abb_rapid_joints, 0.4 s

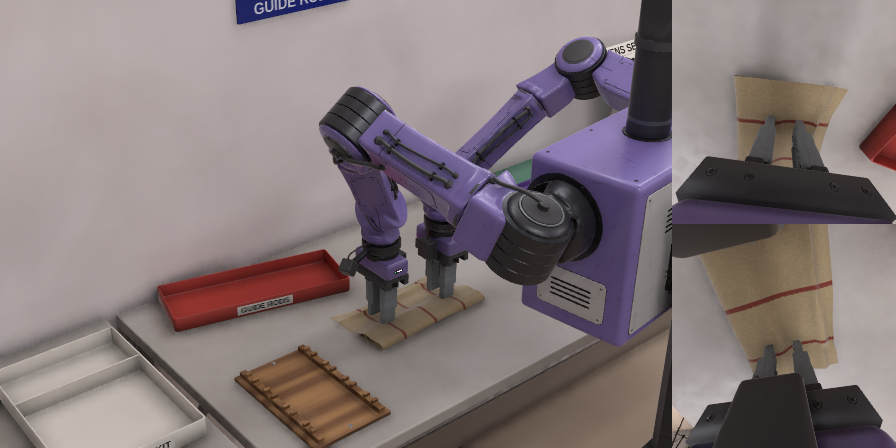R joints 98 18 54 96 -67 -66 10, 459 -54 827, 0 0 -100, 99 -14 0, 26. L joints 112 9 34 95 -49 -46 -25, 479 87 828, 0 0 -100, 99 -14 0, 26. Torso joints 781. Base. Camera -582 1209 1815, 64 -61 -46, -70 -72 -2
T_ROB_R: MoveAbsJ [98.5,18.1,53.8,96.3,-66.9,-65.5,10.0], vmax, fine, tool0;
T_ROB_R: g_MoveTo 25.8;
T_ROB_L: MoveAbsJ [112.2,8.8,34.2,95.1,-49.4,-46.5,-24.7], vmax, fine, tool0;
T_ROB_L: g_MoveTo 26.1;
Set_torso [780.7];
Set_base [0.0,0.0,0.0];

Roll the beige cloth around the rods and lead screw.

T_ROB_R: MoveAbsJ [99.4,18.4,54.0,96.9,-66.1,-66.0,10.1], vmax, fine, tool0;
T_ROB_L: MoveAbsJ [113.5,9.3,34.2,96.4,-49.2,-46.6,-24.5], vmax, fine, tool0;
Set_base [0.1,0.0,0.0];
